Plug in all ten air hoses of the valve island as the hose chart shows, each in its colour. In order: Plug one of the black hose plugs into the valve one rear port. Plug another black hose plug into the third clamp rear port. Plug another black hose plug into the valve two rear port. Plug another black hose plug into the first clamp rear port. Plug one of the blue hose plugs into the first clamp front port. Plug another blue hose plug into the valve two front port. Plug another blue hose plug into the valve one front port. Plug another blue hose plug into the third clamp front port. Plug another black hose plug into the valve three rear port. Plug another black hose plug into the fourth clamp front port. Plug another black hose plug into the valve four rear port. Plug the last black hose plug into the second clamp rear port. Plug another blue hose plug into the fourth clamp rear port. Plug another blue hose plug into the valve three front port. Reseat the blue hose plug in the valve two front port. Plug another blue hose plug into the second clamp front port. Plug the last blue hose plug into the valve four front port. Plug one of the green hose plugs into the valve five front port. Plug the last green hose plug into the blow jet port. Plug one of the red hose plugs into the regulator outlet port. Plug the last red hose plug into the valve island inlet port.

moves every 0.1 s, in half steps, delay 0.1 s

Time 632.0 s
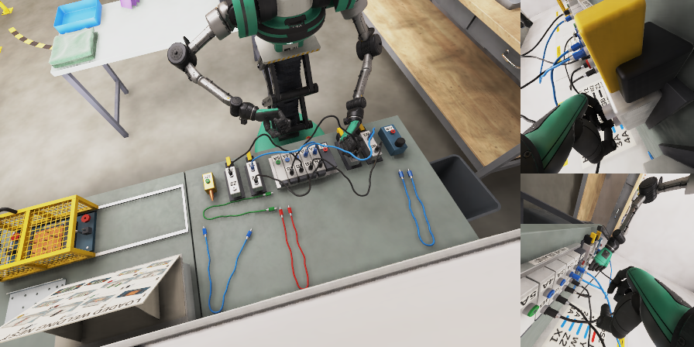C562 R501701402552526418584500554011t518528606i518565608m507543574r490540566l479539559e397668483 L575725388543528414589502545003t517466607i519440609m506457574r490460565l478461559e604701518

Lt501493495i501509494m500500498r500500498l501500499
Lt502487492i503514491m500500497r500500497l501500497
Lt502485492i503515491m500500497
Lt502484492i503515491m500500497r500500497
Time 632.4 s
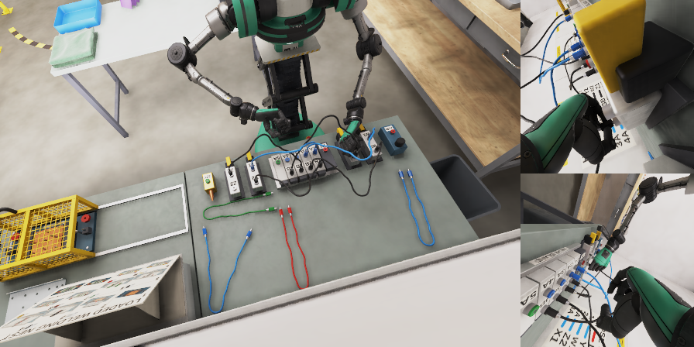C562 R501702402552526418584500554011t518528606i518565608m507543574r490540566l479539559e397668483 L576725388543528414589502545001t518465605i518441607m506457571r490460564l479461557e604701518

Li503516491m500500497r500500497l500500498
Lm500500497l500500498
Lm500500497r500500497l500499498
hold
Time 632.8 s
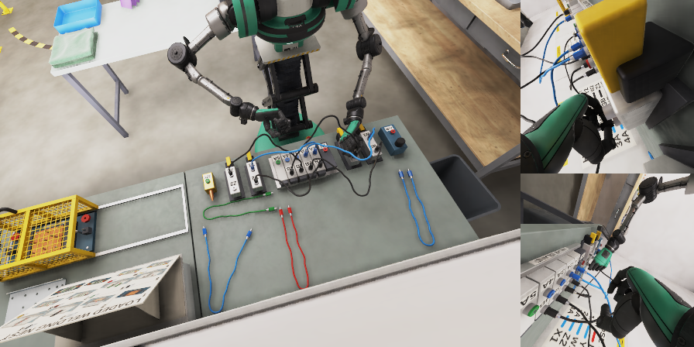C562 R501701402552526418584500554011t518528606i518565608m507543574r490540566l479539559e397668483 L575725388543528414589502545001t518465606i519441608m506457568r490460561l479461555e604701518

L502506499t502484491m500500497r500499497l500499498
L503510501
L503516501
L503520501m500499498r500499498l500499498
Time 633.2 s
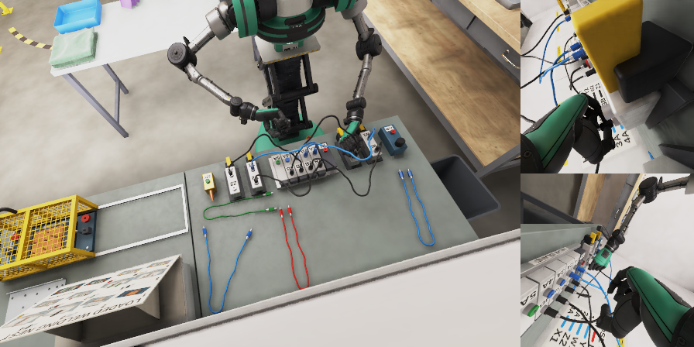C562 R501701402552525418584500554011t518528606i518565608m507543574r490540566l479539559e397668483 L576726388543527414589503545000t517464606i518441608m506457565r490459558l479459553e604701518

L503524501
L504524502
L504524502t504485491m500499499r500498499
L504526502
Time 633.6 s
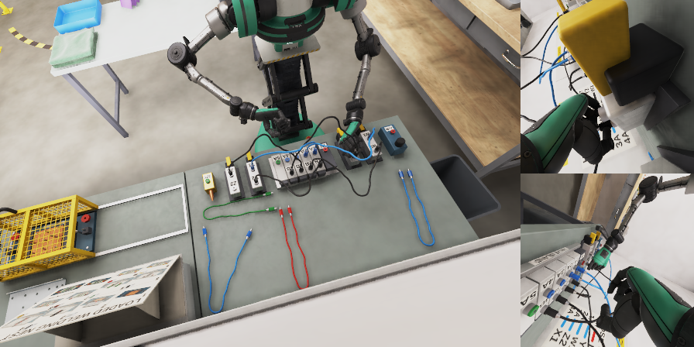C562 R500701402552525418584500554011t518528606i518565608m507543574r490540566l479539559e397668483 L575727387542527414589503545001t515464606i518441608m506456563r490458556l478458551e603701518

L504528502
L504528502
hold
hold
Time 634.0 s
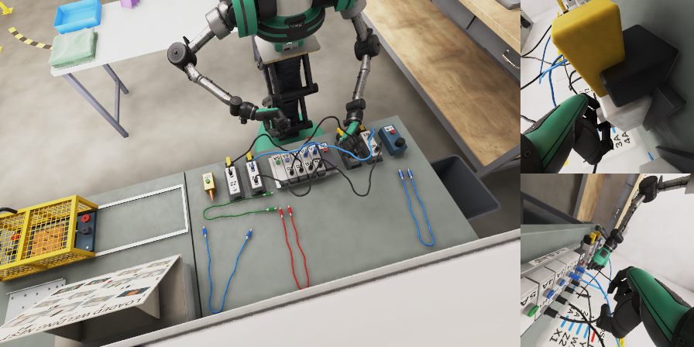C562 R500701402552525418584500554011t518528606i518565608m507543574r490540566l479539559e397668483 L575727387542527413589503545001t514464605i518441608m506455563r490457556l478458551e603702518

L504522502
L504516502
L503510501
L503506501
L503500501
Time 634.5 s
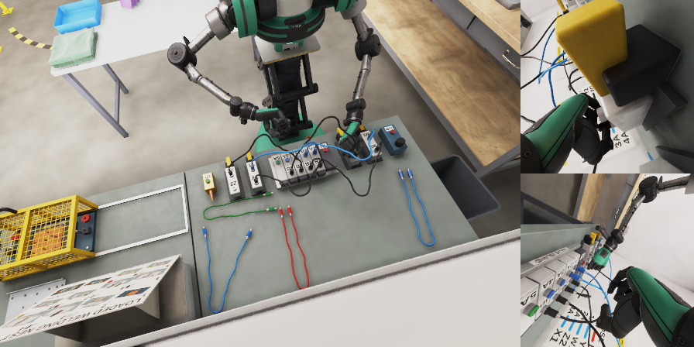C562 R501701402552525418584500554011t518528606i518565608m507543574r490540566l479539559e397668483 L575727387543528414589503545001t515464605i518442608m506455563r490457556l478458551e603701518

L502496503502500499500
L501490502
L501488502
L501486502
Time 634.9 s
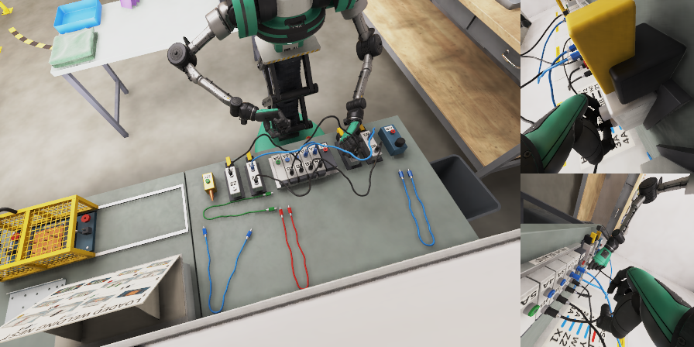C562 R501702401552526419584500554011t518528606i518565608m507543574r490540566l479539559e397668483 L576726387543529414589502545001t517464606i519442608m506455563r490457556l478458551e605700518

hold
hold
hold
Lt500492496i501508496
L499492503t499500500i500501500
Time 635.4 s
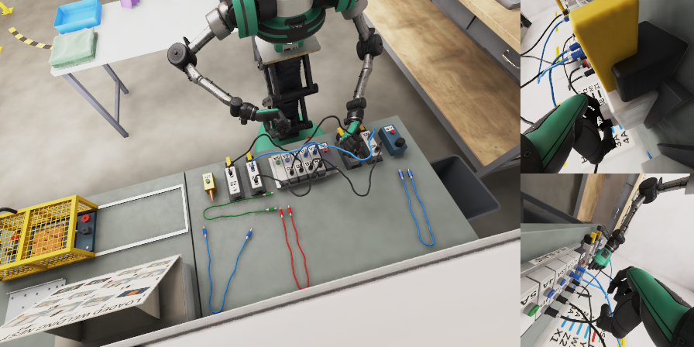C562 R501702401552526419584500554011t518528606i518565608m507543574r490540566l479539559e397668483 L576726387543529414589502545002t518465606i519442608m506455563r490457556l478458551e605700518

Lt500501500i500499500
Lt500502500i500499500
L495494513t500502501i500498499
L488492525t500503500i500498499
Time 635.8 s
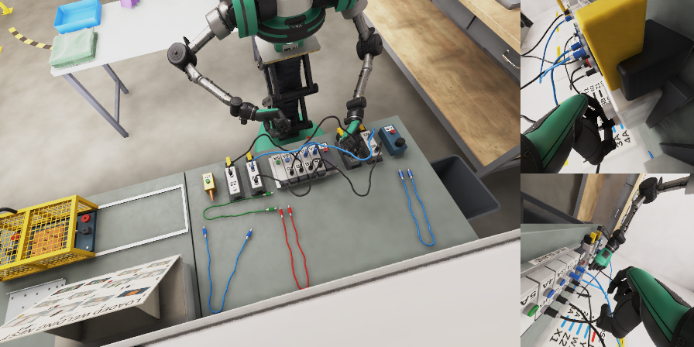C562 R501701402552525418584500554011t518528606i518565608m507543574r490540566l479539559e397668483 L576725388543528414589502545005t518467606i518439609m506455563r490457556l478458551e605700519

L486484529t500505500i500494499m500501504r500502504l500501503
L487478526i499495500m500502507
L489472522i499497500m500501508r500502507l501502506
L493472517m500501507r500500504
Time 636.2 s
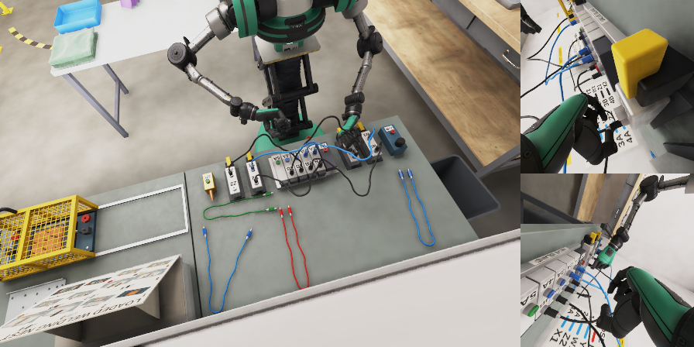C562 R501701402552526418584500554011t518528606i518565608m507543574r490540566l479539559e397668483 L573721393543528414589502545011t518471606i518434608m506457567r490459559l478459553e606701523

L496480508m500500505r500500504l500500503
Ll500500502
Lr500500502l500500502
L500500500t499500500r500501502
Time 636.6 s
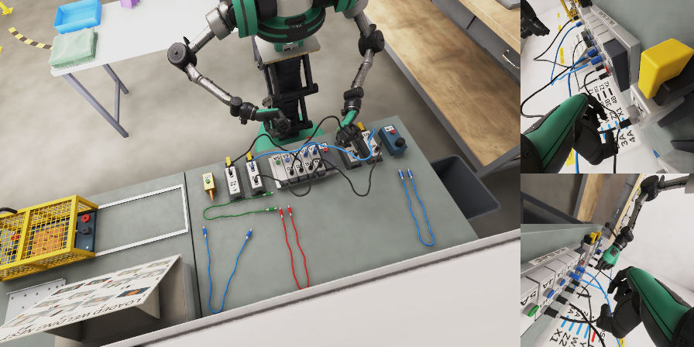C562 R501702402552526418584500554011t518528606i518565608m507543574r490540566l479539559e397668483 L572718395543528414589502545012t518472606i517434608m506457574r490459564l479460558e607700523

hold
L498492511m500500501
L495480528499500498500
L491464547
L488450567499500498500
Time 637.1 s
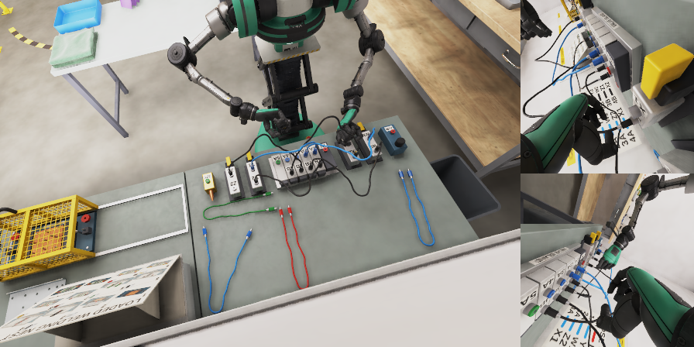C562 R501702402552526419584500554011t518528606i518565608m507543574r490540566l479539559e397668483 L571716398543528414589502545012t517472606i517434608m506457574r490460565l479460559e609700527

L487446572498500497500
L486450568
L489460551
L492470537
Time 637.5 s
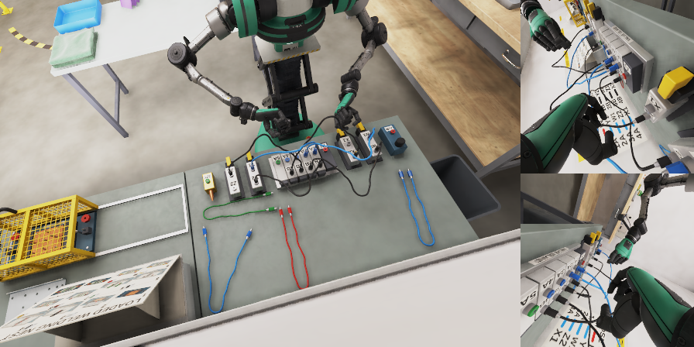C562 R501701402552525418584500554011t518528606i518565608m507543574r490540566l479539559e397668483 L569705412543526414590501545012t517472606i517434608m506457574r490460565l479460559e613697536

L496482522
L497492509
L499498503501500497500
hold
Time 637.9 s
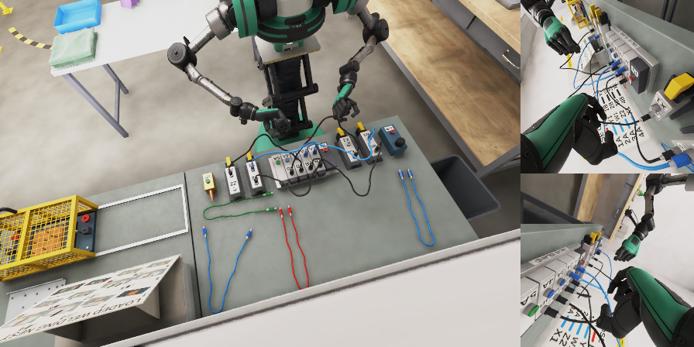C562 R501701402552526418584500554011t518528606i518565608m507543574r490540566l479539559e397668483 L568702416543526414589501545012t517472606i517434608m506457574r490460565l479460559e614697537

L500500500
L500498500
L504480502
L509456503500502500500
